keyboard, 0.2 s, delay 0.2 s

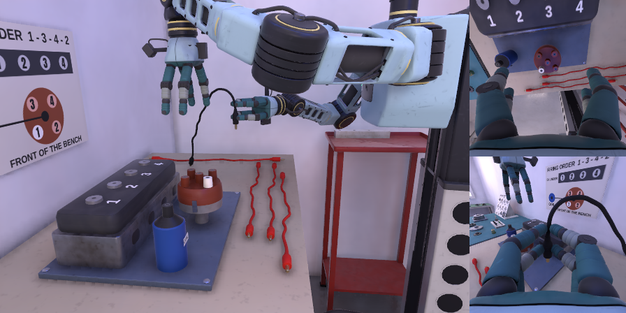R 5 128 913, -79 0 -61, -61 0 79, 3, tips 19 -8 132, 19 11 131, -19 12 130, -19 -13 130. L -103 81 693, 0 100 0, 27 0 96, 112, tips 19 66 131, 19 -66 131, -19 -66 131, -19 66 131. Base. Camera 366, -1 28 96, 100 2 0

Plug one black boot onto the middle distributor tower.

R> a1 x3 B 1 9 0.1
